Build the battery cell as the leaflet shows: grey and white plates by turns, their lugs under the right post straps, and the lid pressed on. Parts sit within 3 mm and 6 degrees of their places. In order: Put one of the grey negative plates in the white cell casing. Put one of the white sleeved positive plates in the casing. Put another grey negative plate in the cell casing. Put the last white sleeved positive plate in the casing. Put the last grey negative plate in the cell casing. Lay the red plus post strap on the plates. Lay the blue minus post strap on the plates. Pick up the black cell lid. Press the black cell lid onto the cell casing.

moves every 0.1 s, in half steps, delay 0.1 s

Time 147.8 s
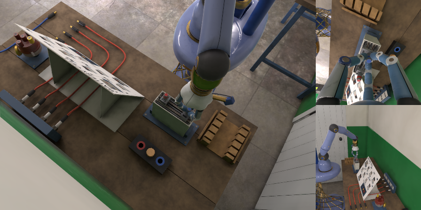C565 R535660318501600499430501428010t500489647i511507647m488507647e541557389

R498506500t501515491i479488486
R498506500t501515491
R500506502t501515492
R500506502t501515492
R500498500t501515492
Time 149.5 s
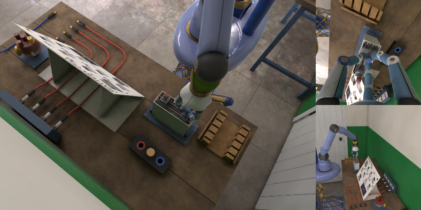C565 R535661318501600499430500428015t500486647i514508647m486508647e540557388

Rt500489499i509505499m490505499
Rt500486500i511506500m488506500
Rm492504500
hold
Rm499501500
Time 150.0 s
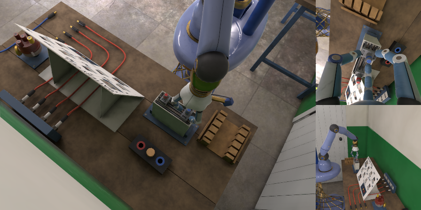C565 R535661318501600499430501428041t500471647i525514647m475514646e540557388

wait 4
R500498500
R500488500
R500474500
R500460502
R500456502
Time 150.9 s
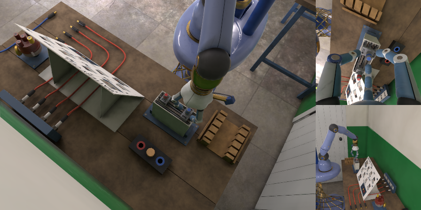C565 R535657318501600499430500428043t500470647i526515647m475515646e541557389

R500470500
hold
hold
hold
R491498494
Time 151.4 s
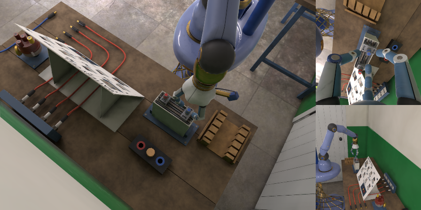C565 R535652318501600499430500428043t500470647i526515647m475515646e543555391

R480494483500498500500
R470494471500496500500
R463496464500496502500
R457510459
R453524456498498500500
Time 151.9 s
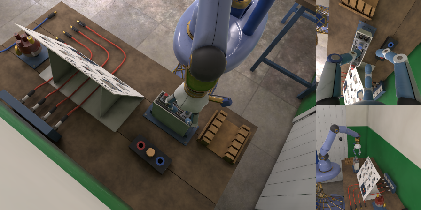C565 R528652311501600500432501427043t500470647i526515647m475515646e539558387

R451530457498496500500
R451532457
R457540459498496500500
R462550463
R465554464498498502500
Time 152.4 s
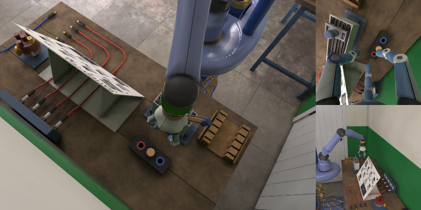C565 R515661300501600500434501425043t500470647i526515647m475515646e530568376

R465556466500498502500
R467558468
R466558472498498500500
R475556478e475540476
R487552486
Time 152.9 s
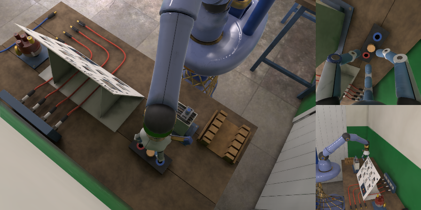C565 R506676292501600500435501424043t500470647i526515647m475515646e523580365

R495542493
R499528496
R500514498
hold
hold
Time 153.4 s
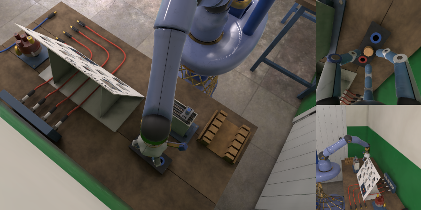C565 R505685290501600500435500424043t500470647i526515647m475515646e520586362

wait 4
R500502500
R502508500
R502510500
R502512500
R500512502
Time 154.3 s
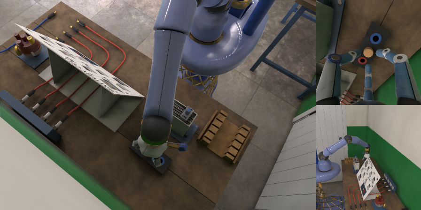C565 R505686290501600499435500424043t500470647i526515647m475515646e520586361

R500512500
R500510500
R500510500
R500510500
R500512500
